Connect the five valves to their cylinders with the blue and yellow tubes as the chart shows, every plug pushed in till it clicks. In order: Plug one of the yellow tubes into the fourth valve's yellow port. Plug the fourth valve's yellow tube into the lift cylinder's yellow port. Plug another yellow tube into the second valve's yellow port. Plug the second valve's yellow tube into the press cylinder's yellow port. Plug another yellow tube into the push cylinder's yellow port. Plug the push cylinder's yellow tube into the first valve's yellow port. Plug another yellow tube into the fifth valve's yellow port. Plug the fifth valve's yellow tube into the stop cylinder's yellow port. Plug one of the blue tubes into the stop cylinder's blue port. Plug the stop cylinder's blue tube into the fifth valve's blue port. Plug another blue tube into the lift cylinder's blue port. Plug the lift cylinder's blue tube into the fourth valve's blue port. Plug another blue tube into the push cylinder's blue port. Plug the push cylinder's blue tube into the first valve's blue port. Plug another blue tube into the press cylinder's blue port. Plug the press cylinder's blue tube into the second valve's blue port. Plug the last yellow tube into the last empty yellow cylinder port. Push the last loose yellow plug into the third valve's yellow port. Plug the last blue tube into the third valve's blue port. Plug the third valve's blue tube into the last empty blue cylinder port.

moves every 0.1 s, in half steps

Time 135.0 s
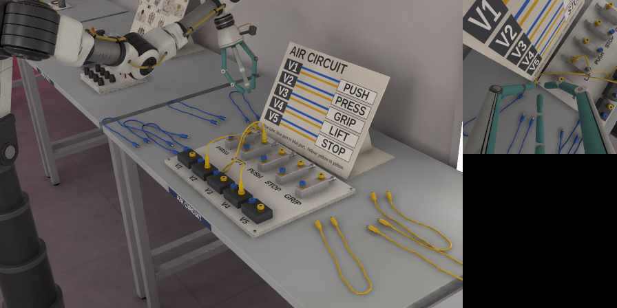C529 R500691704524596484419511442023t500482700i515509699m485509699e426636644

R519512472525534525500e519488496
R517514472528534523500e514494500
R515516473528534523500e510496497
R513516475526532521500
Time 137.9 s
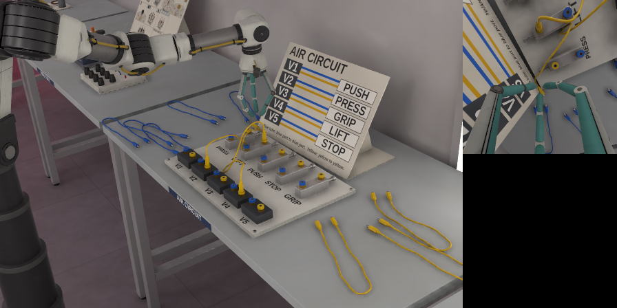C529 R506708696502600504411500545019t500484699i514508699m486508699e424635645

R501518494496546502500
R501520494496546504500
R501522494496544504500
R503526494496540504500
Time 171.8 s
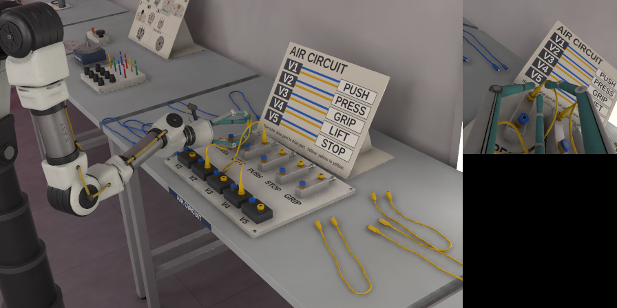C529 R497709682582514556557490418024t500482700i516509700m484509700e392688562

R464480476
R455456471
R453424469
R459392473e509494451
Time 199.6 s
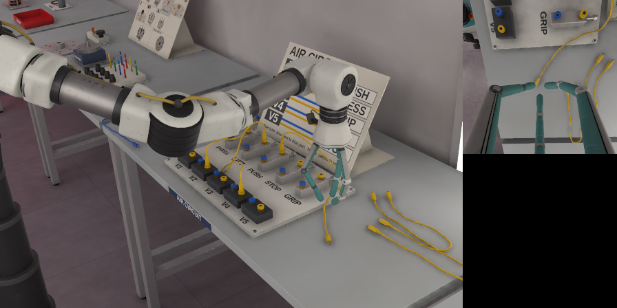C529 R542701558497600499600503497023t500482700i515509699m484509699e460625516

R497508506474496495500
R495506506480498496500
R496504502486498496500
R496500502490498497500
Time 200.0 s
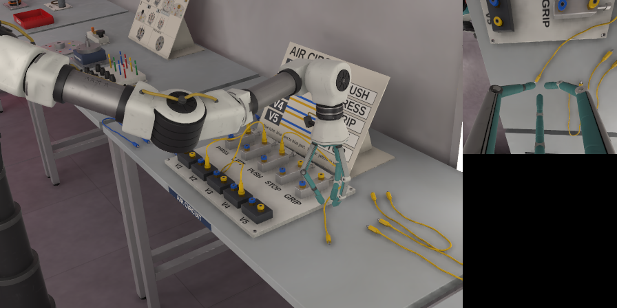C529 R542702558499599488600501499023t500482700i515509699m484509699e461626521

hold
hold
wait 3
R494498499
R492498499
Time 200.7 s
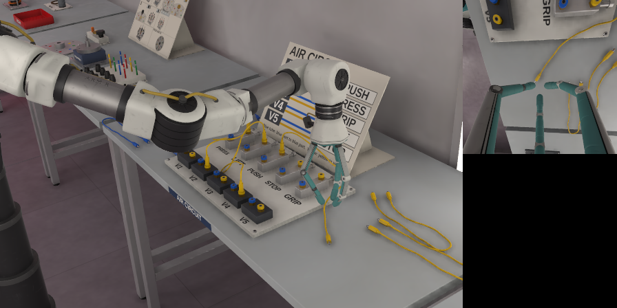C529 R542702558500599486600500499023t500482700i515509699m484509699e461626522

hold
R494496499
hold
hold
R496510498t500501499
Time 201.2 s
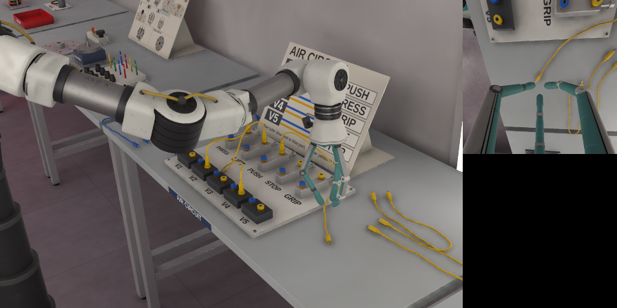C529 R542702557500599486600500499023t500482700i515509699m484509699e461626521

R494526495t500508497i492495497m509495497
R493546493500502500500t500503500i499499500m501499500
R493560493t500503499i496497499m505498499
R493568491t500512496i484491494m516491494
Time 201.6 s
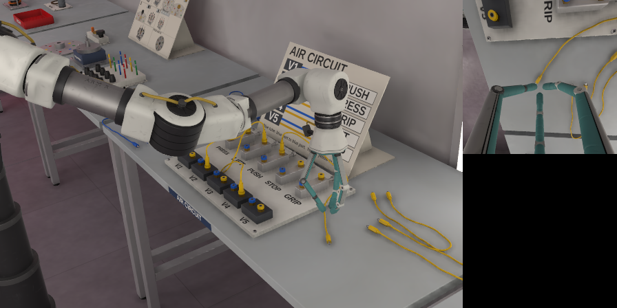C529 R541709556500599486600500498015t500487699i512507698m488507698e460629522

R495572491500502500500t500501500i499499500m502499500
R495566491t500508498i490495497m510494497
R495560493500502498500t500493503i507505504m492505504
R494548495m493504503
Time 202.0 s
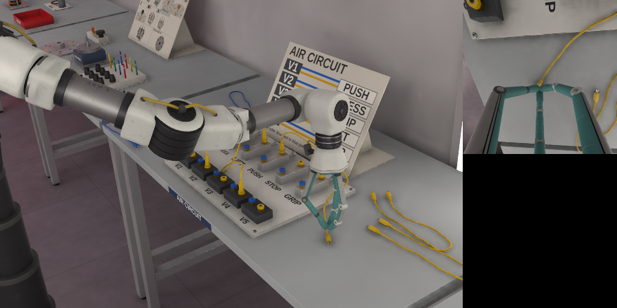C529 R541720555499599486600501497001t500492697i506503697m495503697e459633525

R494538495
R494528497
R494520499i501500500m499501500
hold
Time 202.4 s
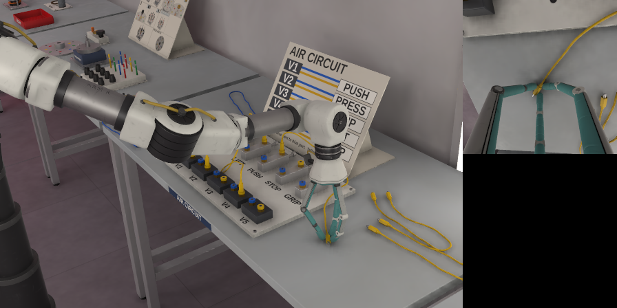C529 R541726555500599486600500497015t500485700i511507699m488507700e458635527

hold
Ri500499501m503498500
Ri498498501m504497500
Rm500499500
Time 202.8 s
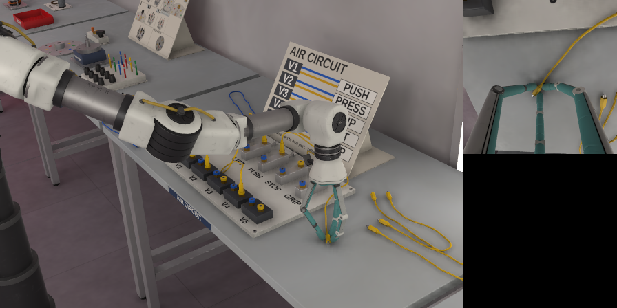C529 R541726555500599486600499497014t500485700i510506699m489507700e458635527

Ri498498501
Rt500506498i495497498m509495496
R494506497t500517494i483489492m523487490
Rt500527489i471482485m533481483
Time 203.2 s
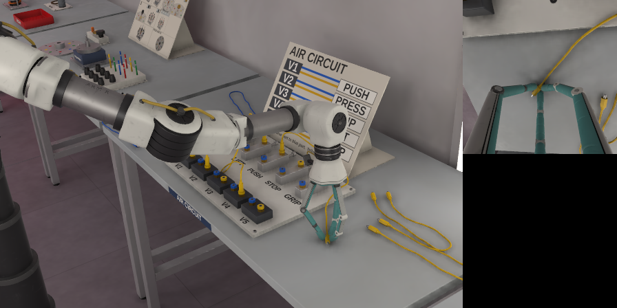C529 R541726555500599486600500497007t500487699i507505698m495506697e458635527

Rt500529488i470480483m527480485
Rt500528488m524480486
Rt500527489m523480486
Rm523479486
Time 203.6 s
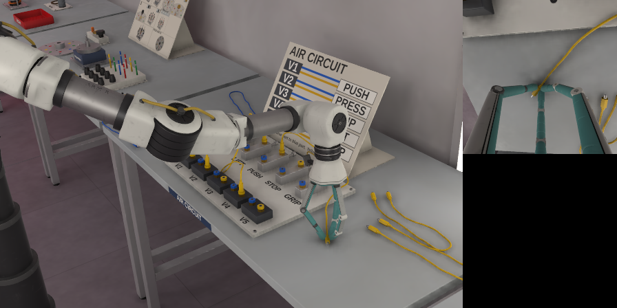C529 R541726555500599486600500497004t500488698i506505697m497505697e458635527

hold
Ri472479483
hold
Rm522478486
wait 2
R496488498i473479483m521477487
R496470498e507484491
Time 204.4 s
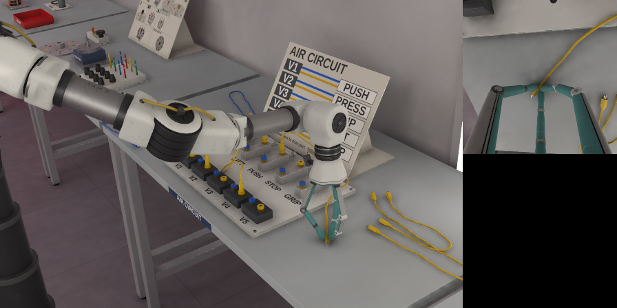C529 R541726555500599486600500497004t500488698i505504697m497505697e458635527

R496442498
R496416500504500500500t501520492i482483489m512482492
R492408501516502502500t501519493i484484490m510483493
R491412505528504501500t501523491i482483489m512482492
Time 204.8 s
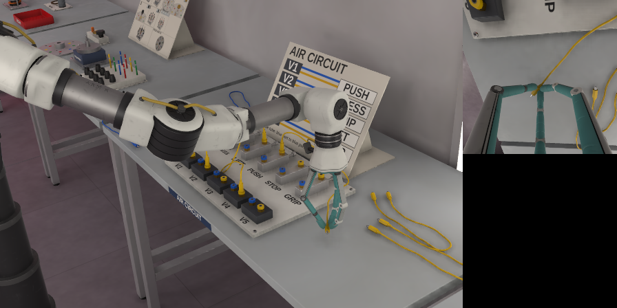C529 R541716555500599488600500497004t500486698i505504697m496504697e459631521

R493418505540506500500t501526489i479481487m516480490
R493420507546506501500t501529488i476480485m519479488
R497418508550506502500t501531487i475479484m520478487
R497418510550506500500t501529488
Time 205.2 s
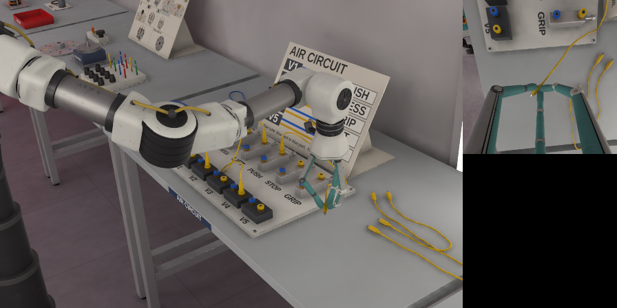C529 R540703557499599512600501494004t500487698i505503697m496504697e457627508

R497418512550508500500t501528488
R496416514550508500500
R496414516551508498500t501526490i479480487m515479490e482476442
R498412516551510498500t501523491i483482489m512481492
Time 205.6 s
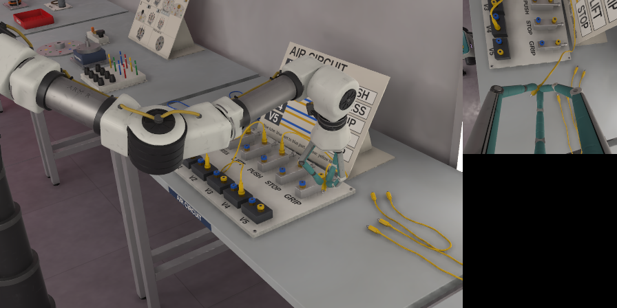C529 R541690562501592539599503490004t500486698i505503697m496503697e454623497

R498410518551510496500t501526489i480480486m515480490
R496408520551510496500t500528488i472484484m530483483
R493408525549510495500t500526490i476486487m526485485
R491410529549512493500t500521492i481488490m521487489
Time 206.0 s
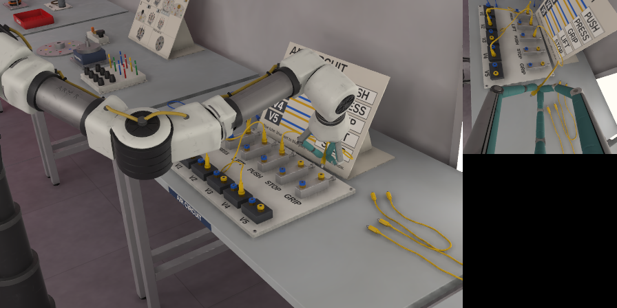C529 R541675566506578563599504485004t500487698i504504697m496504697e450619487

R488410533549512493500t500519493i482488491m519487490
R486412535549514491500t500521493i480487490m521486489
R479412540549514491500t500519493i482488490m519487490
R475416547547514491500t500521493i480487489m521486489e465476452
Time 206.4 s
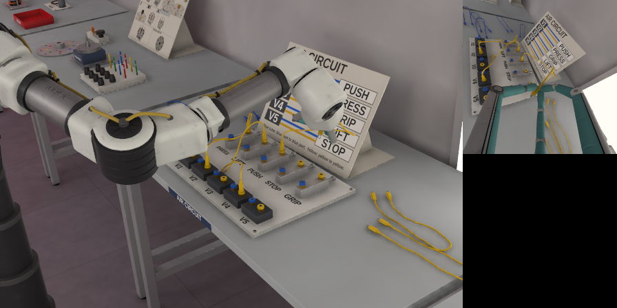C529 R540660573515558580598504479004t500487698i505505697m496505697e444615478

R464420556547516489500
R455426563546516487500i479486489
R439438576546518485500t500523491i476484487m524483487
R426448584544520485500t500526489i473482484m527481484
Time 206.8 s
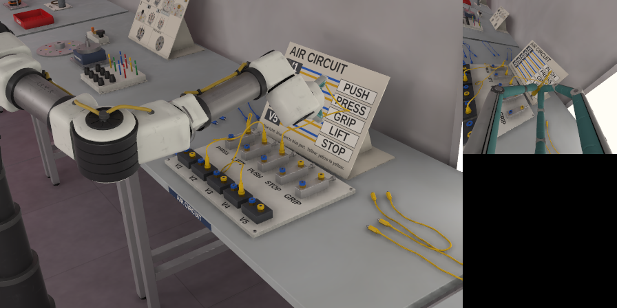C529 R536648582525537590596504472004t500487698i505505697m496505697e438609470

R411466593540522484500t500527488i471482483m528480483
R401478596536522484500
R390492599532520483500
R386502600528520485500t500524491i475483486m525482486
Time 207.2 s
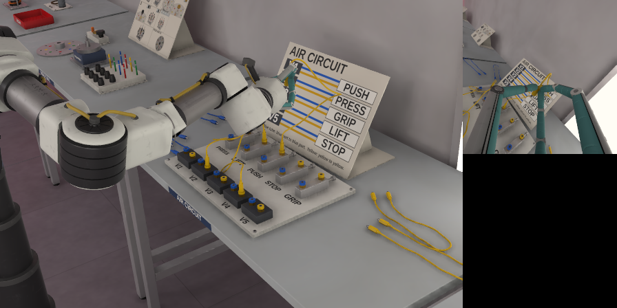C529 R521641600539512591592503460004t500488698i505505697m497505697e434610466

R385514598524520487500t500518494i481487490m519486490e512534521
R385522598520520486500e513564532
R385532596513520487500e504604541
R383540596509520489500t500519493
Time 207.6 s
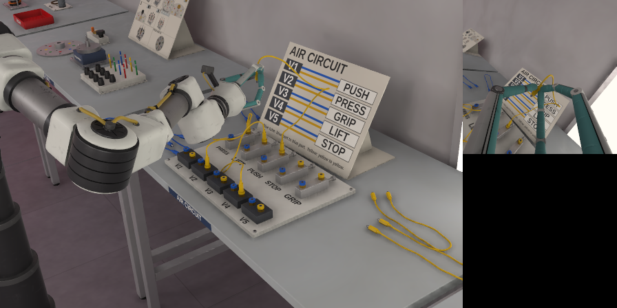C529 R504644615550498587587501450004t500487698i505505697m496505697e437617471

R385546592505518491500
R385552590503518490500
R386558586501518492500
R388562584499520494500
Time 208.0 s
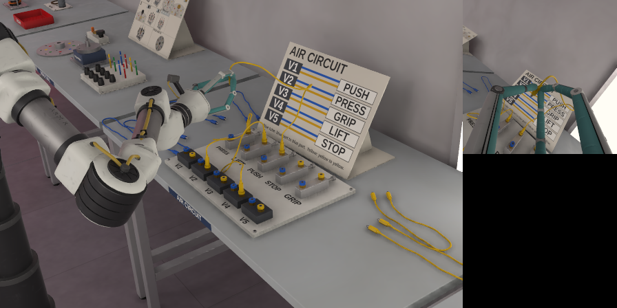C529 R486652629559493581581498441004t500487698i505505697m496505697e434641482

R388566580494520495500
R393572579492522495500
R395580573488524499500
R400588569486528500500
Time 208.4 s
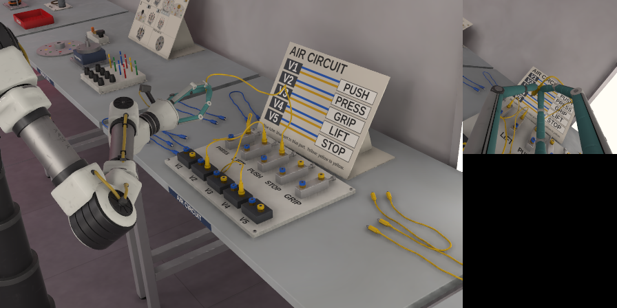C529 R470664642568495573573494432004t500487698i505505697m496505697e423664498

R409594562479530506500
R420602553477532510500
R439598540475532511500
R457596525477530511500
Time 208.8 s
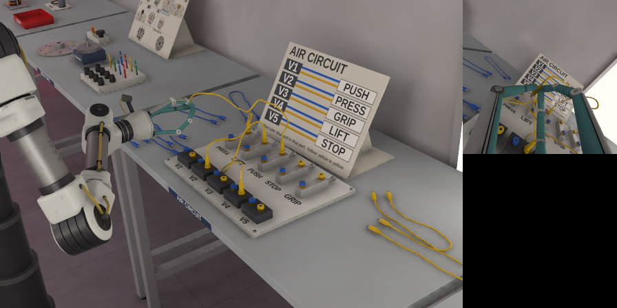C529 R458681650580505560560488421004t500487698i505505697m496505697e407679516

R474592513483520510500
R487590505
R494582501
R498568500
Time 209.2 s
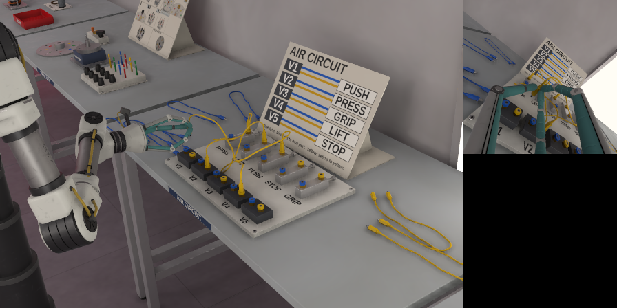C529 R455697651584513552554484417004t500487698i505505697m496505697e399683522

R498552500
R498536500
R498520500
hold
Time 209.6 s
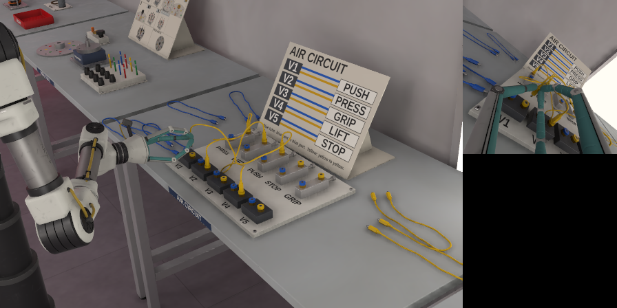C529 R455704651584513552554484417004t500487698i505505697m496505697e397684522

R496502500500502500500
hold
hold
hold
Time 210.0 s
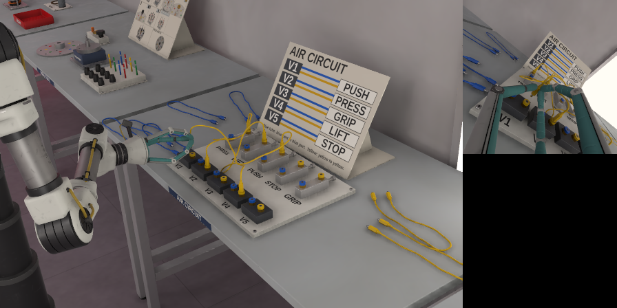C529 R455705651585513551553484417004t500487698i505505697m496505697e396684523

R496502500
R496506498502500502500
R494510497504500504500
R492512495506500505500
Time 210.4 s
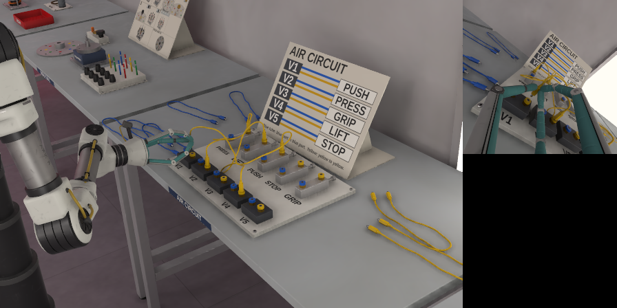C529 R455706651585514552553486417004t500487698i505505697m496505697e396684523

R492512495506500505500m518486490
R492512495506500505500
R498510498
R504508500
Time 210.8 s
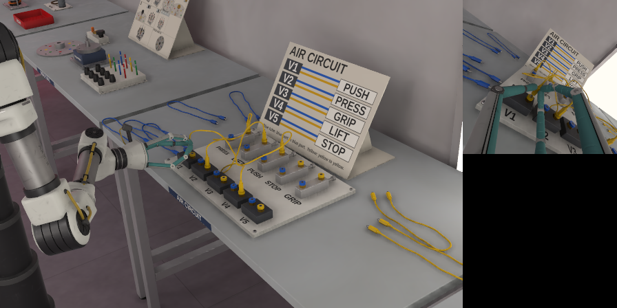C529 R454708650584515552553490416004t500487698i505505697m496505697e395684522

R506506503
R506504503
R502506502
R498506502
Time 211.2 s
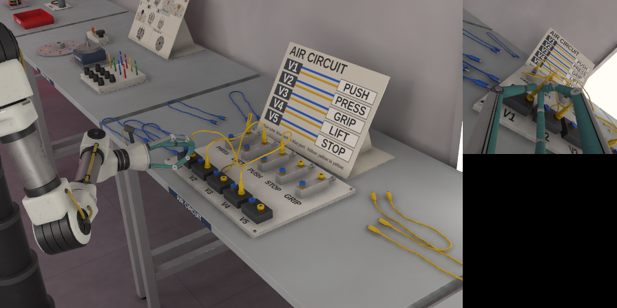C529 R456709650584514552553490416004t500487698i505505697m496505697e396684522

R496508500
R496512500t500522491i477485487m521484488
R496514500t500525490i474483485m524482486
R496516500t500527488i470481482m527480484
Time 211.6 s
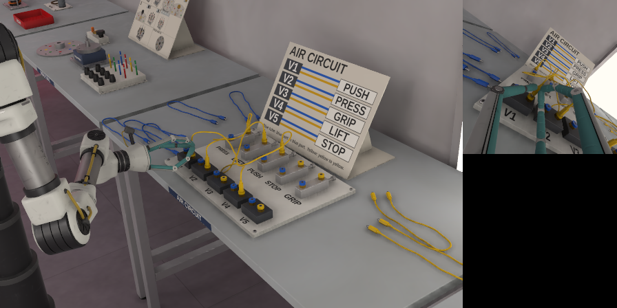C529 R456710650584514552553490416004t500488698i505505697m497505697e395684522

R496516500
R494518497i470482483m526480484
R494518497t500526489
R494520495
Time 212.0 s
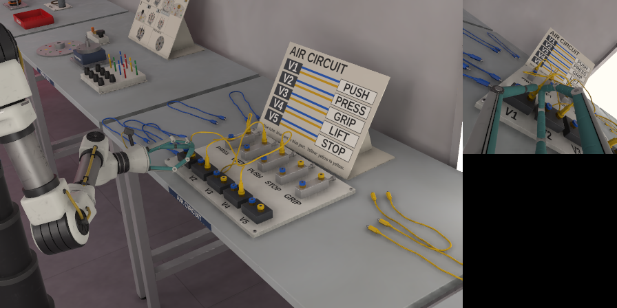C529 R455711650584513552553490416004t500488698i506505697m498505697e395685523

R498520496
R500520496m524479485
R502520498
R502516500
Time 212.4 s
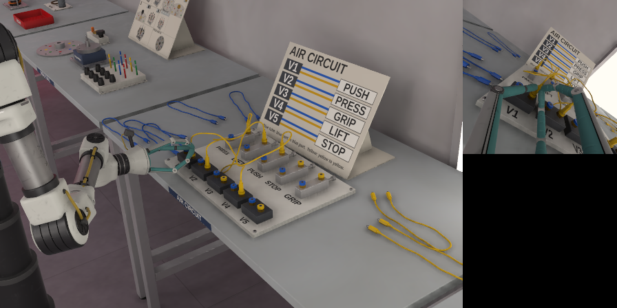C529 R455712650584513552554490416004t500488698i506505697m499505697e395685523

R500516500
R498516500
R498516498
R498516496
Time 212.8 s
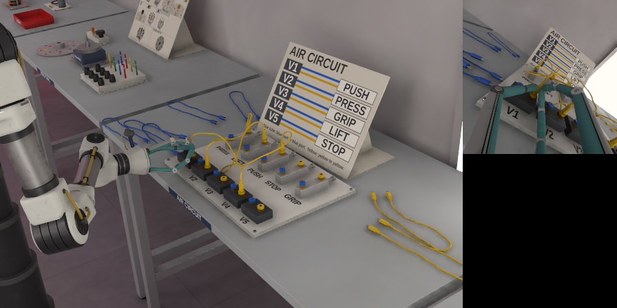C529 R455712651584513552554490416005t500488698i507505698m499505697e394685523

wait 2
R498508496
R498500498t501526489i468482482m522479485
R498494498
R498490498t501526490i467482481m523479485
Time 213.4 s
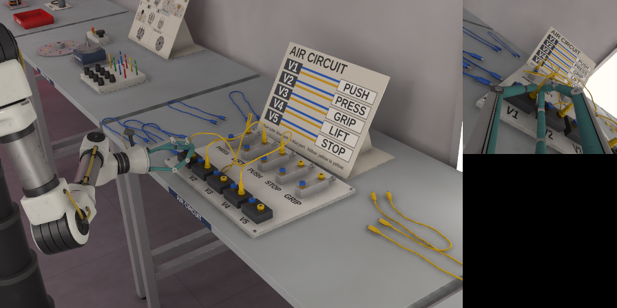C529 R455711651584514552554490416004t500488698i506505697m498505697e395685523

hold
R498492498500500500500
Rt501526489i469483482m526479484
hold
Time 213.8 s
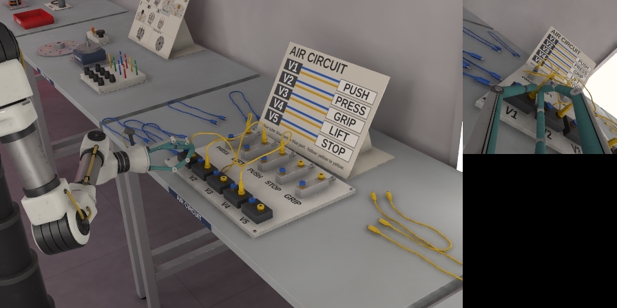C529 R455711650584515552554490416003t500488698i504504697m496505698e395684522

hold
Rt501514495i484491492m514489493
Rt500500501i500500501m501500500
Rt500499500i501500500m499500500
